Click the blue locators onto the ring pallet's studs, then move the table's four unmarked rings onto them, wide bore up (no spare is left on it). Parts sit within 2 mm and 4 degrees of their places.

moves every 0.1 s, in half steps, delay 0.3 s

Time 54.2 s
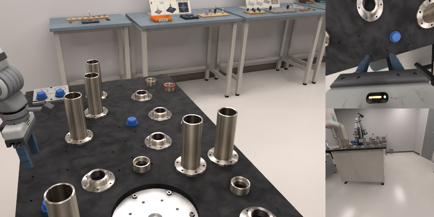C528 R407624418509600501511500401058e363481422

hold
R513494484500498503500 B500500500
R529496469498496504500
R542520453499494506500
R545548448499494508500
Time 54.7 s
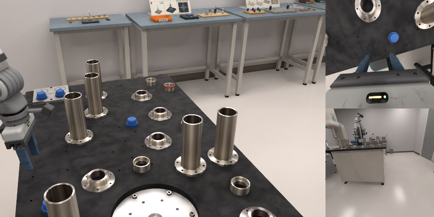C528 R408624417509600501511500401058e363481421

R542562451499494508500
R534558460498494507500
R518546475498494504500
R510532487
R505518493498498501500
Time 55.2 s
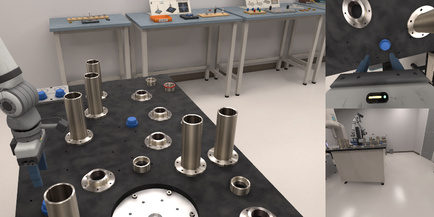C528 R417631406503600501516500401058e376488414

R502508496
R502502499
hold
hold
R500514500
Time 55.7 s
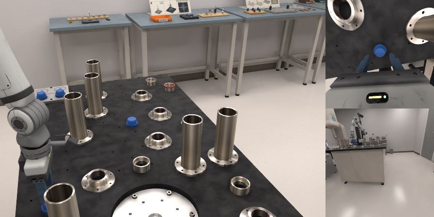C528 R420638402500600500519500402058e383495411

R502528499
R503538497
R503538497
R500532500
R498524501500500500460
R500514500500500500460
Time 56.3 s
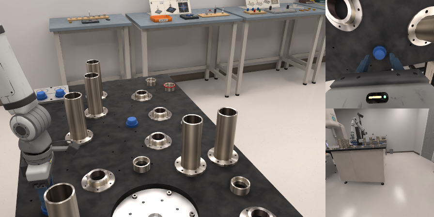C528 R421643402500600500519500402058e387498410

R500508500500500500460
R500504500500500500460
R500500500500500500460
R500500500500500500490
R500500500500500500490
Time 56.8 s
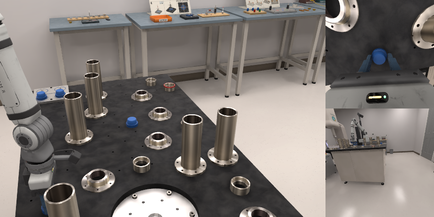C528 R421649402500600500519500402042e391502409

R500500500500500500490
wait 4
R498476504
R496450511500496500500
R483436537500492500500
R472438564500488500500
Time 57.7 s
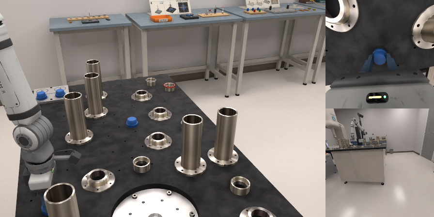C528 R420649402500600500519500402038e391502409

R462448584500486500500
R458458595500484500500
R455468600500484500500
R456474602501482502500
R456478602501482502500
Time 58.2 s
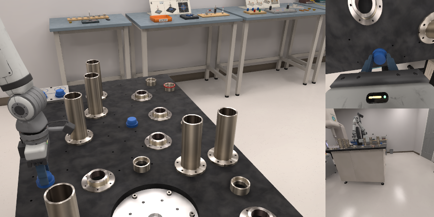C528 R414634416500600499527499404038e380491418

R458480604503484500500
R460482607502484499500
R460484607501482502500
R463488607501482502500
R464490608501482502500
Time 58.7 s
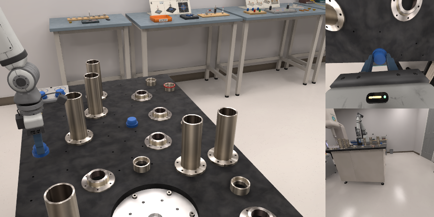C528 R403628442500600500541499409038e369484434

R465492610503482500500
R467494612503482500500
R468496610501482502500
R468498610500482500500
R468500610500482500500
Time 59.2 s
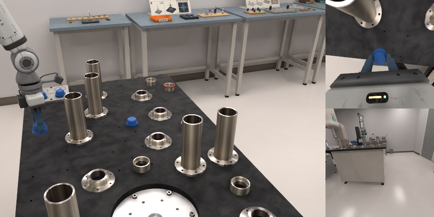C528 R394625469500600500555499417038e361482448

R467502612501482502500
R467502612501480502500
R464504611503480500500
R463504610503480500500
R461506608501480502500
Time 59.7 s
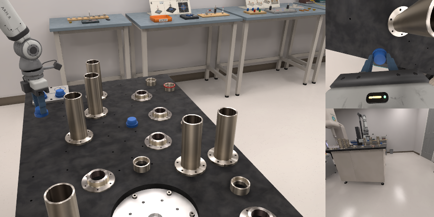C528 R385625497500600499568499426038e355485462

R463508610501480502500
R461508608500480500500
R458508608500480500500
R458510608501480502500
R458510608503480500500
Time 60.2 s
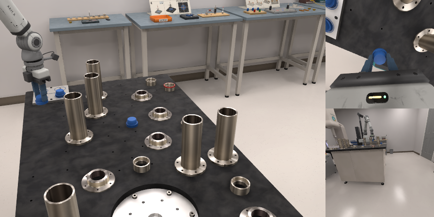C528 R376626524500600500580500440038e350490477

R459510605503480500500
R458510604500480500500
R458512604500478500500
R456512605501478502500
R456514605501478502500
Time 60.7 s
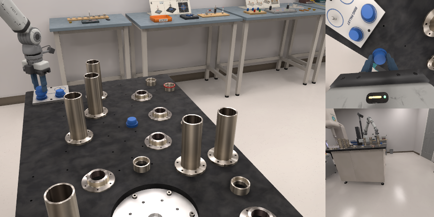C528 R365629551500600500589500455038e344500492

R459516602503480500500
R459518599502480499500
R464518586500482500500
R471518572500484500500
R480520549503488500500
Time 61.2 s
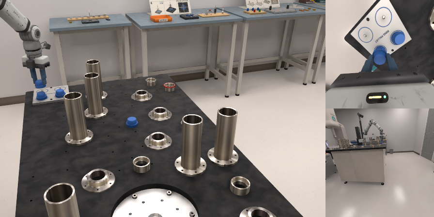C528 R354632578500600500596500472038e339514506

R488518530503492500500
R494512515
R498506507500498500500
hold
hold
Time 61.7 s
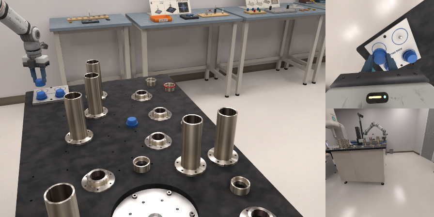C528 R348637592500600500599500483038e335528515

hold
R500498500
R500500500
R500508500
R501516502
R500522503
R501522502
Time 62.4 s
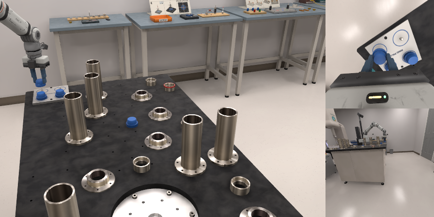C528 R348638593500600500599500484038e335529515

R500522500
R500522500
R500528500
R500532500
R500532500
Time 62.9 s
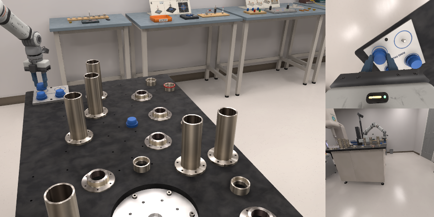C528 R348643593500600500599500484038e335532517

R500542500
R500544500
hold
hold
R500520500
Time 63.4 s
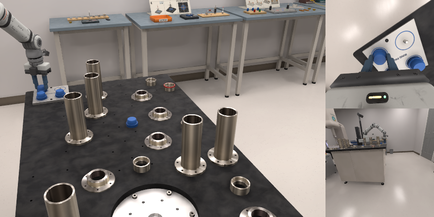C528 R348646593500600501599500484038e335535518

R500500500
R500492500
R500490500
R500488500
hold
hold
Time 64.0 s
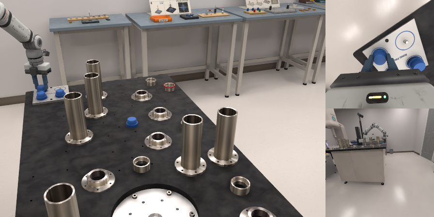C528 R348646593500600500599500484038e335534518

R500488500500500500520
hold
hold
hold
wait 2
R503490495
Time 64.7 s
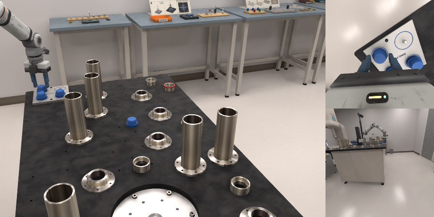C528 R348644593500600501599500484056e335533517

R510466490
R525446477
R546438455500502500500
R565440437
R573440431500502500500
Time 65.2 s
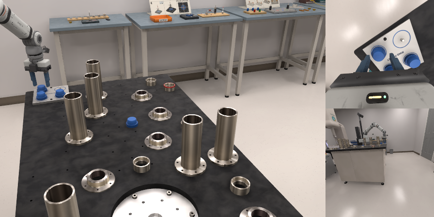C528 R349640592500600500599500484058e336531516

R574440430500502500500
R574440430498504501500
R576440429
R574442430497502500500
R574444430499502498500
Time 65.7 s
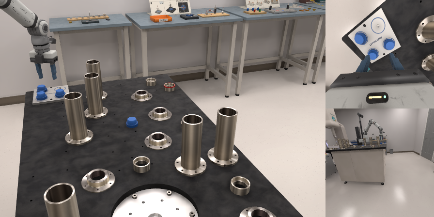C528 R366625576500600501598500482058e343514505

R576446429
R579450426500504500500
R578452424
R578456424
R578462422499502498500
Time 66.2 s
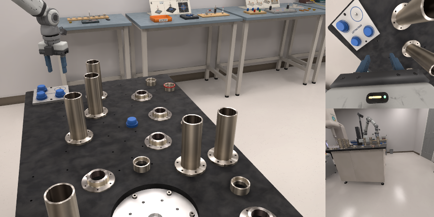C528 R385611558500600500598500480058e351501490

R580470420499504498500
R580478418
R584490419
R587506423498502501500
R590522433498504501500
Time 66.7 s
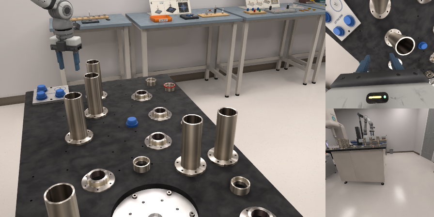C528 R405601538500600500597500477058e357493477

R593538443
R594552458499502498500
R595562468500504497500
R592568477
R591572483
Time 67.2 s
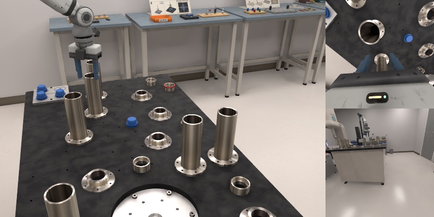C528 R428605521499600500597501475058e368495470

R588576488500502500500
R586578492500504500500
R579572493
R569564493500502497500
R553552496500502497500
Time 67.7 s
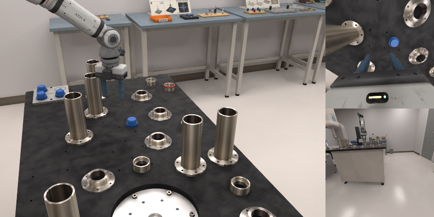C528 R452624516499600500596501473058e386511472

R534538498
R520524499
R508512501
R504504502
hold
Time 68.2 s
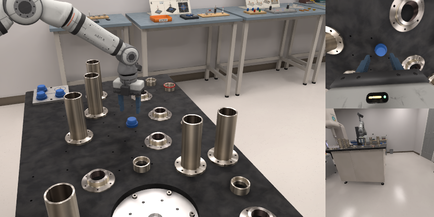C528 R466637514500600500596500471058e398529473

R500500500
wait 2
R500512500
R500526500
R500536500
R500536500
R500532500
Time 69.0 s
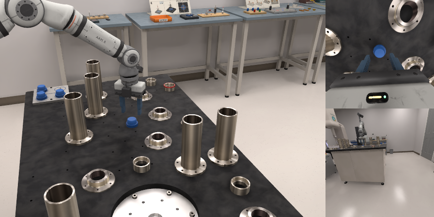C528 R467639514501600500596500471058e399531474

R500524500500500500460
R500514500500500500460
R500508500500500500460
R500502500500500500460
R500500500500500500460
